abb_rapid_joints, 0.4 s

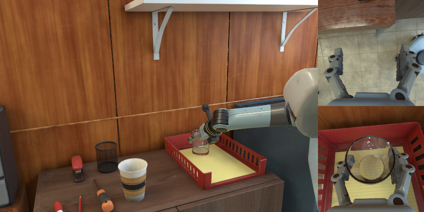R joints -7 53 81 6 -44 -112, 443 -717 62, 52 -59 -61, -75 -66 0, 77. L joints 31 17 87 35 -98 133, 579 280 141, 29 -32 -90, -78 -62 -4, 104. Torso joints 499. Camera 155 296 489, 41 -88 -25, -91 -42 -3
T_ROB_R: MoveAbsJ [-7.3,53.4,80.9,6.1,-43.6,-112.4], vmax, fine, tool0;
T_ROB_R: g_MoveTo 76.6;
T_ROB_L: MoveAbsJ [30.9,16.7,86.8,35.4,-98.4,132.7], vmax, fine, tool0;
T_ROB_L: g_MoveTo 104.0;
Set_torso [499.4];

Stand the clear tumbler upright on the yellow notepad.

T_ROB_R: MoveAbsJ [-7.2,53.3,80.8,6.2,-43.6,-112.6], vmax, fine, tool0;
T_ROB_R: g_MoveTo 101.2;
